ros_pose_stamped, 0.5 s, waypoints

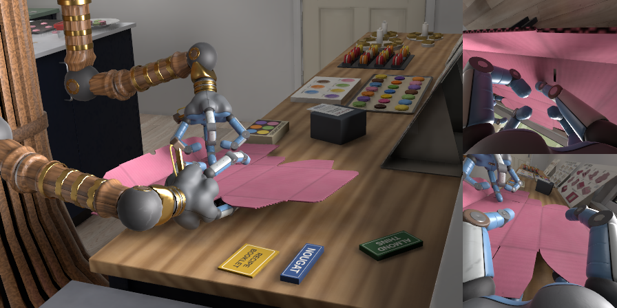R 673 -135 852, 17 96 -24, 85 -26 -46, 94, tips 0 -80 179, 80 0 179, -1 34 190, -32 3 190. L 539 85 828, 28 -50 -82, -41 71 -57, 14, tips 0 -1 178, 34 0 132, 0 -35 132, -34 0 132. Base. Camera 1229 -1335 1411, -38 86 -34, 92 39 -5
right_pose: {position: {x: 0.6726, y: -0.1351, z: 0.8522}, orientation: {x: -0.709, y: -0.343, z: -0.360, w: 0.500}}
right_gripper: {position: 0.0945}
right_thumb: {thumb_x: 0.0000, thumb_y: -0.0797, thumb_z: 0.1788}
right_index: {index_x: 0.0796, index_y: 0.0004, index_z: 0.1788}
right_middle: {middle_x: -0.0010, middle_y: 0.0344, middle_z: 0.1899}
right_ring: {ring_x: -0.0318, ring_y: 0.0033, ring_z: 0.1899}
left_pose: {position: {x: 0.5386, y: 0.0846, z: 0.8279}, orientation: {x: -0.244, y: 0.922, z: -0.291, w: 0.074}}
left_gripper: {position: 0.0143}
left_thumb: {thumb_x: 0.0000, thumb_y: -0.0008, thumb_z: 0.1779}
left_index: {index_x: 0.0339, index_y: 0.0002, index_z: 0.1322}
left_middle: {middle_x: 0.0002, middle_y: -0.0346, middle_z: 0.1319}
left_ring: {ring_x: -0.0343, ring_y: 0.0001, ring_z: 0.1318}
base: {forward: 0.0000, left: 0.0000, turn_left: 0.000}

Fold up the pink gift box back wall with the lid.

right_pose: {position: {x: 0.6726, y: -0.1352, z: 0.8523}, orientation: {x: -0.709, y: -0.344, z: -0.360, w: 0.500}}
right_thumb: {thumb_x: 0.0000, thumb_y: -0.0799, thumb_z: 0.1794}
right_index: {index_x: 0.0800, index_y: 0.0004, index_z: 0.1788}
right_middle: {middle_x: -0.0008, middle_y: 0.0347, middle_z: 0.1906}
right_ring: {ring_x: -0.0315, ring_y: 0.0034, ring_z: 0.1890}
left_pose: {position: {x: 0.5385, y: 0.0835, z: 0.8206}, orientation: {x: -0.245, y: 0.922, z: -0.291, w: 0.075}}
left_gripper: {position: 0.0152}
left_thumb: {thumb_x: 0.0000, thumb_y: 0.0009, thumb_z: 0.1799}
left_index: {index_x: 0.0340, index_y: 0.0002, index_z: 0.1321}
left_middle: {middle_x: 0.0002, middle_y: -0.0348, middle_z: 0.1324}
left_ring: {ring_x: -0.0344, ring_y: 0.0001, ring_z: 0.1318}
base: {forward: -0.0001, left: 0.0000, turn_left: 0.000}
